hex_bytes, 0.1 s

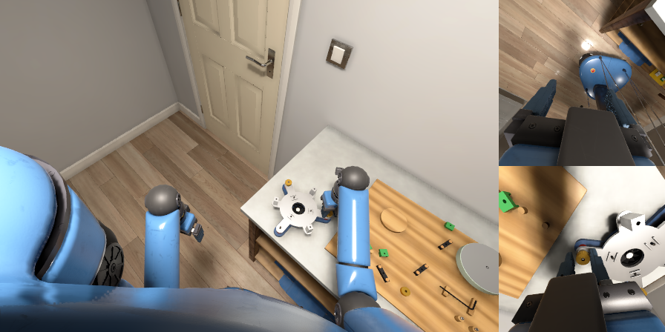R 280 776 324, 0 100 0, -100 0 -6, 32. L -201 726 240, 0 100 0, 95 0 -31, 94. Base. Camera 836, 0 83 56, 100 0 0

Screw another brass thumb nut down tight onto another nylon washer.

807806807802802540A97800800800800800800000800800800
